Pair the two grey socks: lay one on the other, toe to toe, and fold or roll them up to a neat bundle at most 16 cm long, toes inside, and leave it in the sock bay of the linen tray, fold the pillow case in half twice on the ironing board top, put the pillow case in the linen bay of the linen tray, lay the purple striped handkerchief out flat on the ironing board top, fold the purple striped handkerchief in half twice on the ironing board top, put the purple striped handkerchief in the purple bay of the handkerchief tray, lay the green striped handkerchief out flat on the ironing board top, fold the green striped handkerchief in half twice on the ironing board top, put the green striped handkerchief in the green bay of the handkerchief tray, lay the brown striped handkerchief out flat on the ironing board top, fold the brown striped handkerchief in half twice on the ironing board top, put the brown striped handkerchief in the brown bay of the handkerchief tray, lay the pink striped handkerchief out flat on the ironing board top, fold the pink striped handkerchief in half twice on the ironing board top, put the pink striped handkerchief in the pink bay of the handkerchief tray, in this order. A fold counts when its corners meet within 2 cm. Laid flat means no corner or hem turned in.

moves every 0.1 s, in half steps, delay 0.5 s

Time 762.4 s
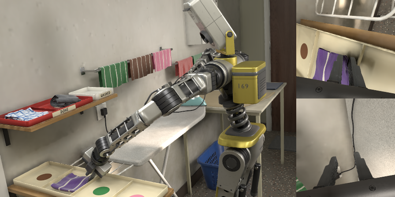C514 R501620725423550540545586477035e587567755 L423653567455575549567565463013e508572530

L519488508
L520480504500500500506
L520466502
L520456500
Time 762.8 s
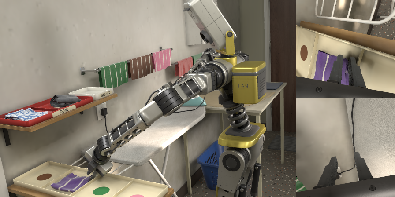C514 R501620725423550540545586477035e587567755 L426652569455575549567565463013e510572529

L519454496
L515460496
L508472497
L506482499
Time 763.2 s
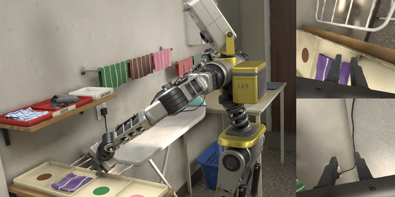C514 R500620725423550540545586477035e587567755 L430647570455575549567565463019e515571525

L504490498
hold
hold
hold
